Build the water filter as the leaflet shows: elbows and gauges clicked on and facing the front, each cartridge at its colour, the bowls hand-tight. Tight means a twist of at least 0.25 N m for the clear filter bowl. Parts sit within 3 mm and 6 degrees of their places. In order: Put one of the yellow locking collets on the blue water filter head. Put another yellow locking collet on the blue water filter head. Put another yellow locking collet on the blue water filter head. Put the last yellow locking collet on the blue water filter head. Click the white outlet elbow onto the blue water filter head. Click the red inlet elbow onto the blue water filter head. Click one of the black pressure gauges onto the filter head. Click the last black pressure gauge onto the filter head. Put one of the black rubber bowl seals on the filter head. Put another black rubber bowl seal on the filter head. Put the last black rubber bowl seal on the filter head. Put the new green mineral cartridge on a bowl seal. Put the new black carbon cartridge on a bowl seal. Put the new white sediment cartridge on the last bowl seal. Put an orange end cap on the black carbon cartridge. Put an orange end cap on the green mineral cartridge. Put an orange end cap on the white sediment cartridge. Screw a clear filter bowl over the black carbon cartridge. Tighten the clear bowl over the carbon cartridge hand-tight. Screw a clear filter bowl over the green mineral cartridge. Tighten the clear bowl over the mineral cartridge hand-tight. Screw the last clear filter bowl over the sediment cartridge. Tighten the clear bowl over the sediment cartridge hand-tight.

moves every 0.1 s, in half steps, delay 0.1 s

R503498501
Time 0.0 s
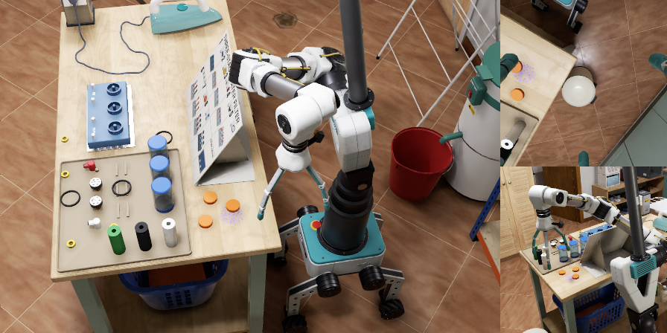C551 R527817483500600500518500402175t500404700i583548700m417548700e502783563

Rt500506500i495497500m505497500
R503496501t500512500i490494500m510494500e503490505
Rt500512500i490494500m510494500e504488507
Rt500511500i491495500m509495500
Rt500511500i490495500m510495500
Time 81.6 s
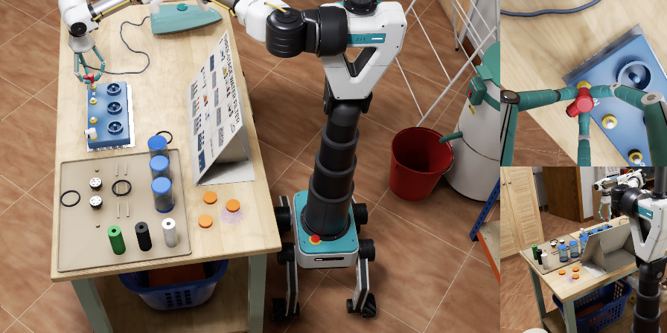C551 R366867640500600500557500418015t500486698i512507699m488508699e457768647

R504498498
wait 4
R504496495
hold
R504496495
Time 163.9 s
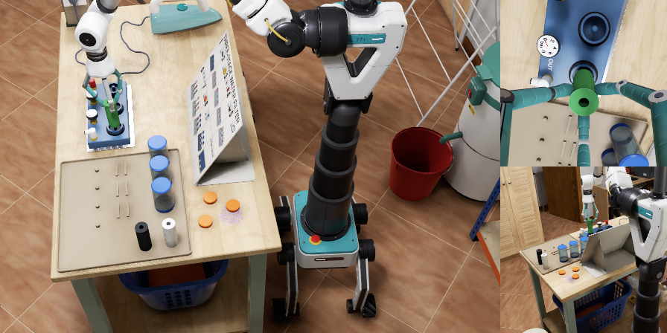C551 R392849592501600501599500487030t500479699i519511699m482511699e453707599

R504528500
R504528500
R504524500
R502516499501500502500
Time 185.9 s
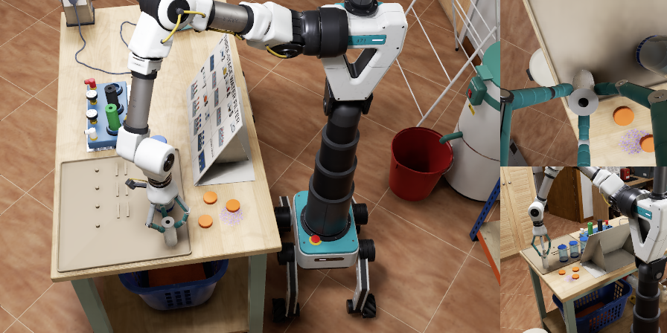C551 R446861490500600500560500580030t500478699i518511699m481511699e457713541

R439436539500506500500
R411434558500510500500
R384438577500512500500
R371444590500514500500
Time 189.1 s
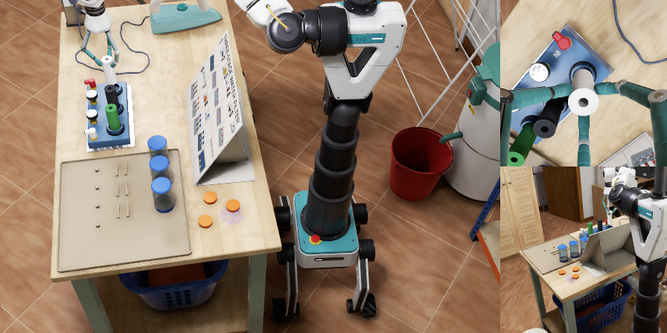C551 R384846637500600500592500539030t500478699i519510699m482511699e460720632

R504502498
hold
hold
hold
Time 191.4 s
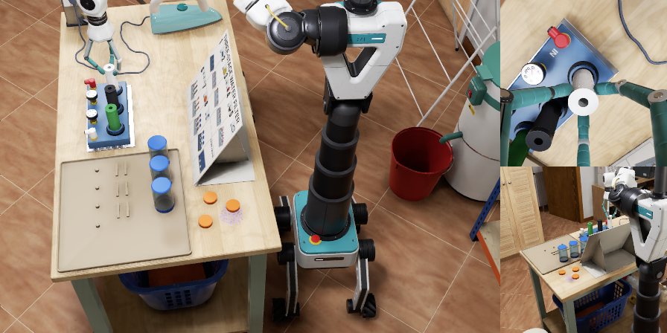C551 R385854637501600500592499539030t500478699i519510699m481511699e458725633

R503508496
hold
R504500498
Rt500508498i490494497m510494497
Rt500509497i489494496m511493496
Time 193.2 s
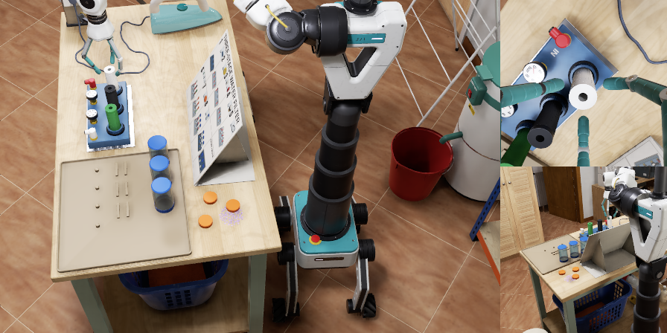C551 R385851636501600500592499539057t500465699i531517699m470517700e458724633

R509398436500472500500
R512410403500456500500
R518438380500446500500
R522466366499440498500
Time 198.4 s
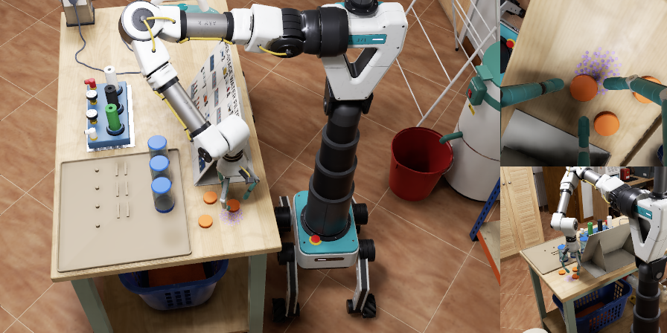C551 R490875523500600500401500487057t500465699i531517699m470518700e435744561

R502540504
R502538504
R504532503
R504522503
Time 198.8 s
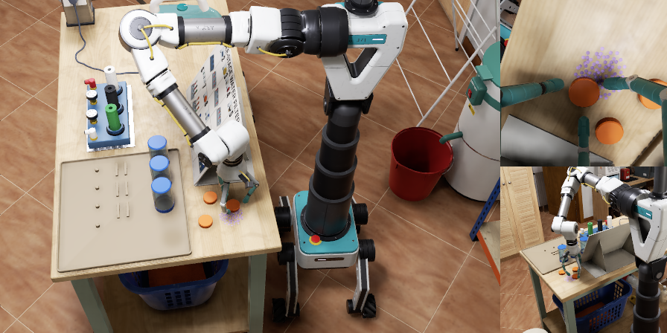C551 R490881523500600500401500487057t500465699i531517699m470518700e433752563

R503512501
hold
hold
hold
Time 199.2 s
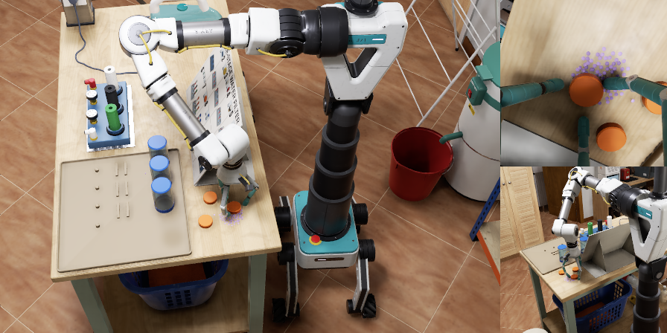C551 R490884523500600500401500487057t500465699i531517699m470517700e432757564

Rm499500500
hold
hold
hold
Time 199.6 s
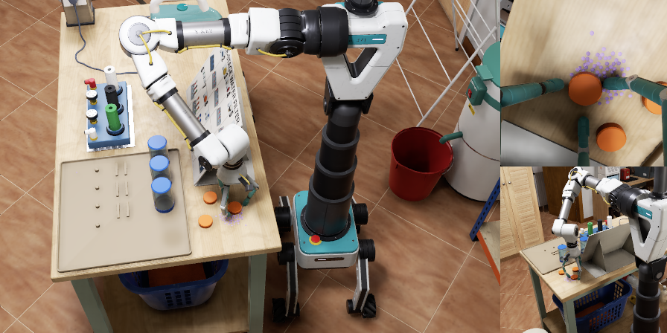C551 R490884523500600500401500487057t500465699i531517699m470517699e432757564

hold
hold
hold
hold
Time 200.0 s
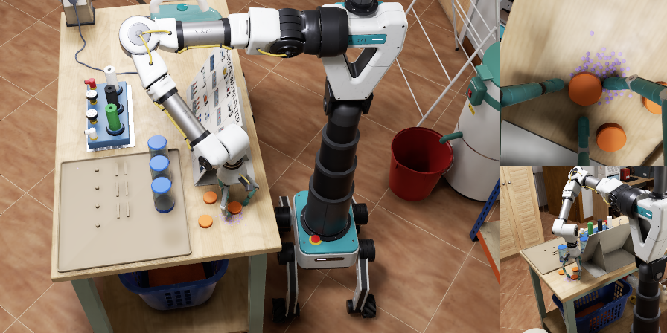C551 R490884523500600500401500487057t500465699i531517699m470517699e432757564

Rm499501500
hold
hold
hold
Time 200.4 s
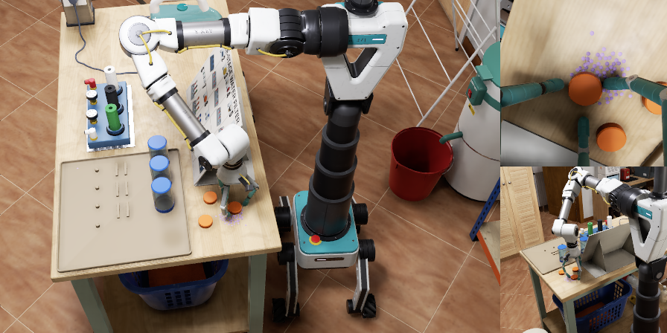C551 R490884523500600500401500487057t500465699i531517699m469518699e432757564

R504490503
R504478503500498500500e509458486
R506460499500494500500e516438478
R506448495500488500500
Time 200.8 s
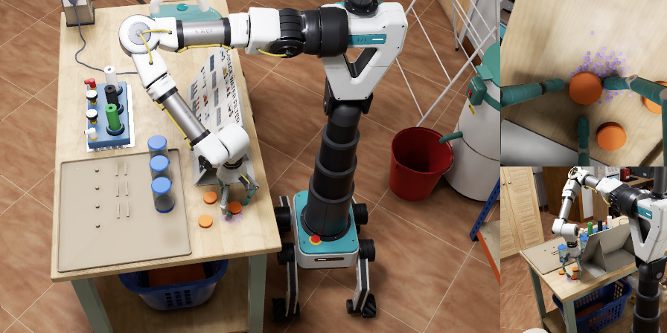C551 R490883523500600500401500487058t500465699i531517699m469518699e433755563

R511446490500482500500m500499500
R511454487500478500500
R509474491500482500500
R506492495
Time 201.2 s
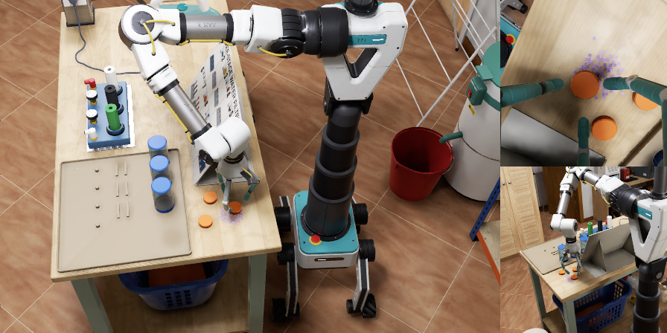C551 R490875522500600500402500479058t500465699i531517699m469518699e435745560

R504502500
R504504503500498500500
hold
hold
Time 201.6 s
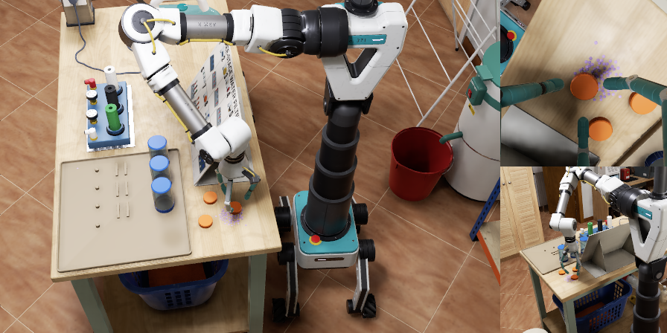C551 R491875521500600500403500474058t500465699i531517699m469517699e435745560

hold
hold
R503498501
hold
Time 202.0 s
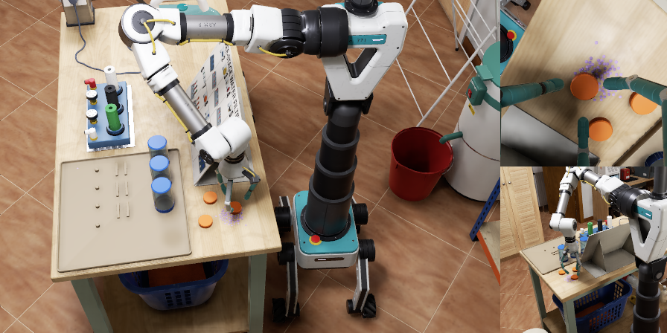C551 R491875521500600500404500474058t500465699i531517699m469517699e435745560

hold
hold
hold
hold
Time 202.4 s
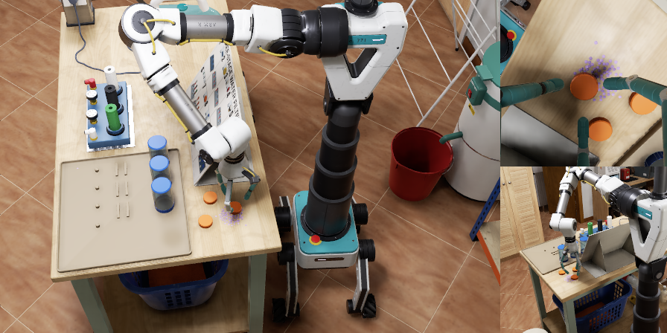C551 R491875521500600500404500474058t500465699i531517699m469517699e435745560

R504500503
R504510503496500502500
R504522503495500503500
R504534503492500502500
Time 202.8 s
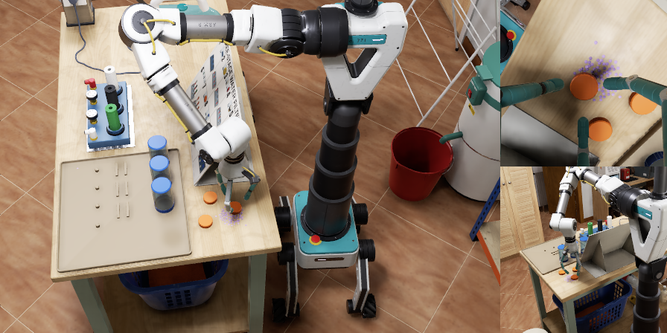C551 R491875521500600500404500474058t500465699i531517699m469517699e435746560

R504540503492500502500
R505538502
R504530500
R503520501
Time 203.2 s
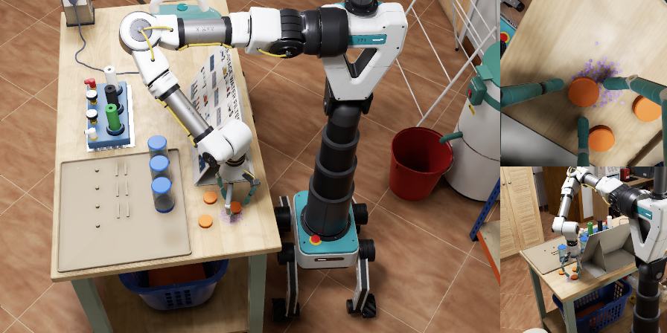C551 R491881521499600496404498474058t500465699i531517699m469517699e433754562

R503512501
hold
hold
Rm501500500
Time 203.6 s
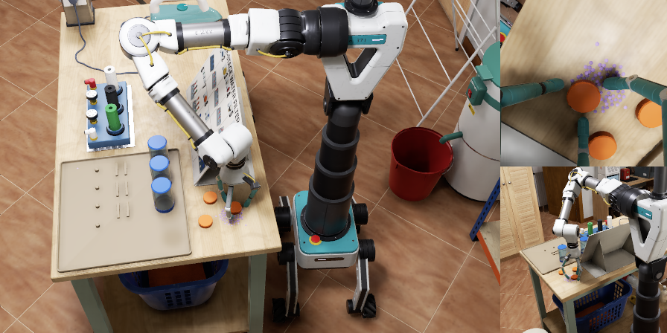C551 R491884521499600496403498474058t500465699i531517699m469517699e432759564

hold
hold
hold
Rm501501501
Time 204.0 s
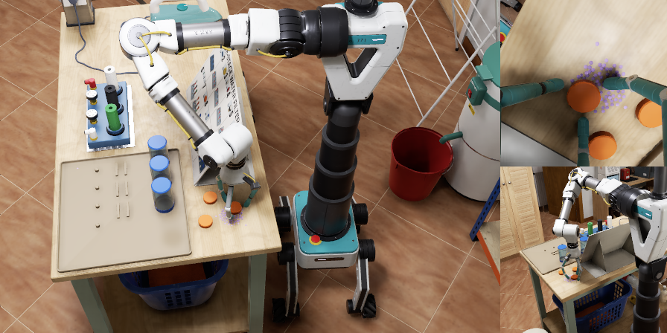C551 R491884521499600496404498474057t500465699i531517699m469517699e432759564

hold
Rt500503500i497499500m503499500
Rt500504500i496498500m505498500
Rt500504501
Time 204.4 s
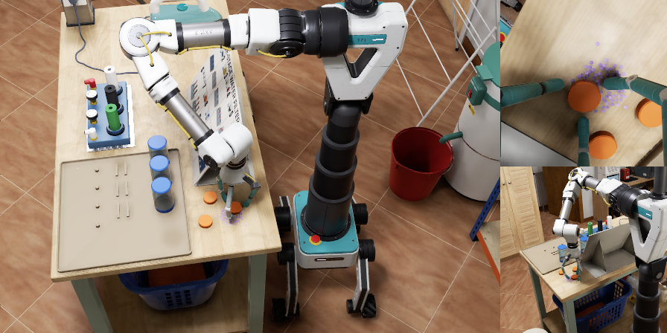C551 R491884521499600496404498474057t500466699i530517699m469518700e432759564

Rt500504500i496498500m504498500
Rt500505500i496498500m504497500
Rt500505500m504497500
Rt500505500i497498500m504497500
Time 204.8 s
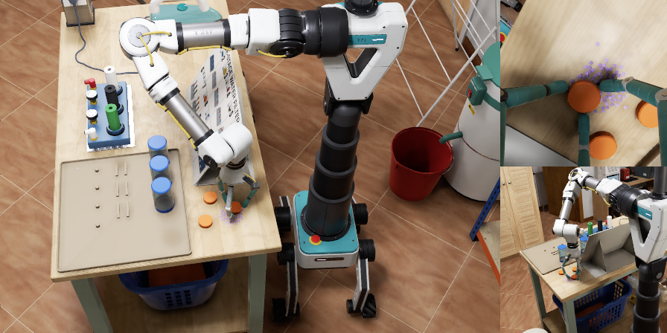C551 R491884521499600496404498474045t500472699i525515699m474515699e432759564

Rt500505500i497498500m504498500
Rt500501500i497498500m504498500
Rt500504499i496498499m505497499
Rt500508497i490494497m510494497
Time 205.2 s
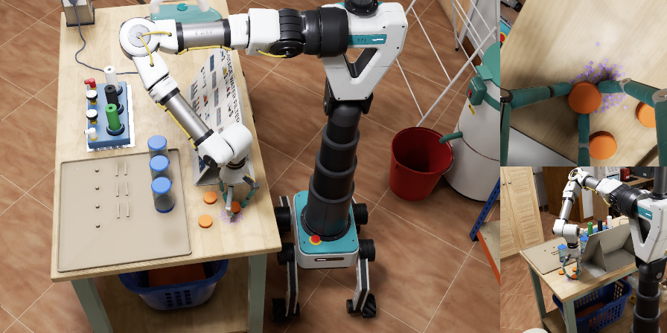C551 R491884521499600496404498474040t500475700i523514699m476514700e432759564

Rt500511497i487492496m513492496
hold
R503494501
R504488503
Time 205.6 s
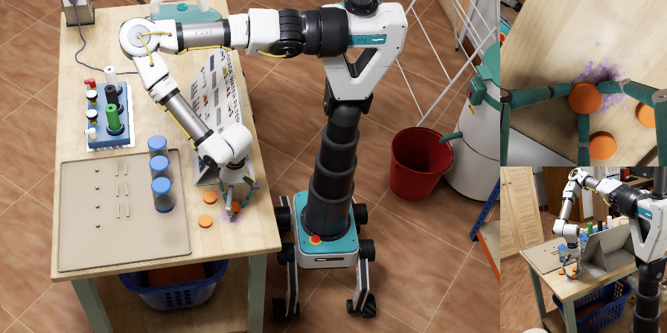C551 R491884521499600496404498474037t500477699i522513699m477513699e432759564

R504478503
R503466501
R499448498500502500500
R488432490500506500500
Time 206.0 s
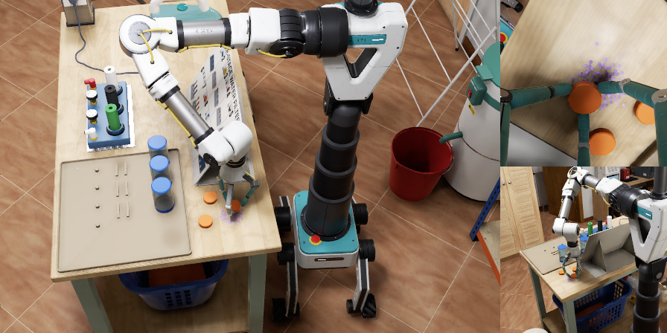C551 R491881521499600496404498474037t500477699i522513699m477513699e433754562

R466414479502514499500
R439404471502524499500
R407402465501536497500
R380408470501544497500
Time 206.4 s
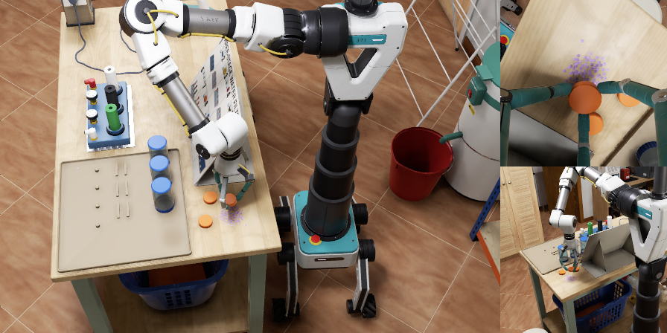C551 R486870518499600497402498479037t500477699i522513699m477513699e438734561

R358420489501550497500
R351432517503554496500
R354444550503556496500
R366450580504556498500
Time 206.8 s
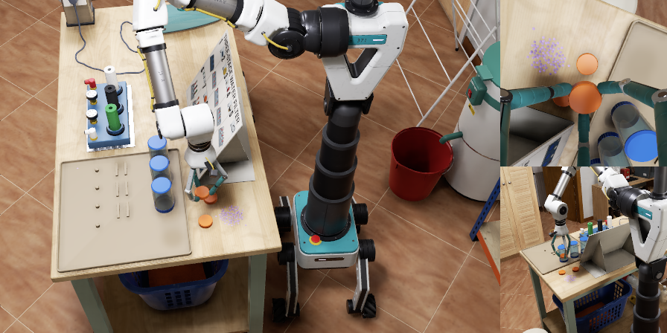C551 R465856516499600498400499505037t500477699i522513699m478513699e445717573

R382458607502556499500
R395462627503558501500
R405466638503558501500
R410470642503558501500
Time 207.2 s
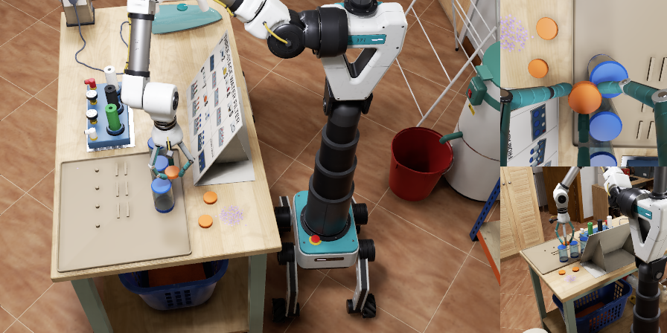C551 R445849530500600499407501536037t500477699i522513699m478513699e450710591

R410472642502558499500
R405474641502558499500
R401476638502558499500
R398478637501556502500e524508567
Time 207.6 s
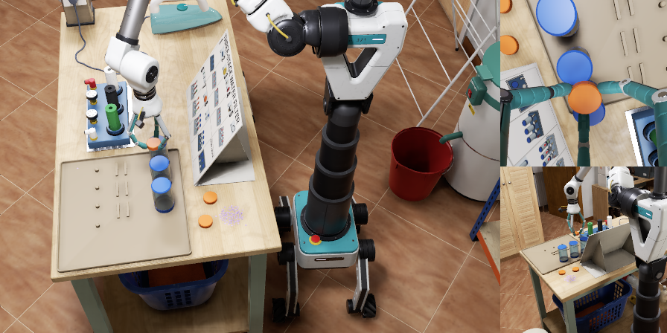C551 R430845553501600500423501564037t500477699i522513699m478513699e457706608

R397480635501556502500
R399482635501558502500
R400484636501558502500
R404486639503558501500
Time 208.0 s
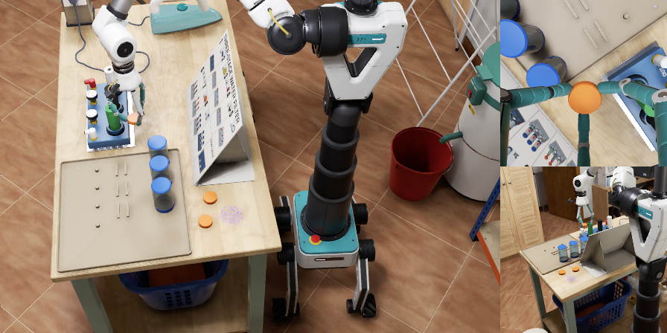C551 R413842574501600499447501585037t500477699i522513699m478513699e462707620

R410490642503558501500
R418496640503556501500
R429504630501552502500
R441512615501544502500
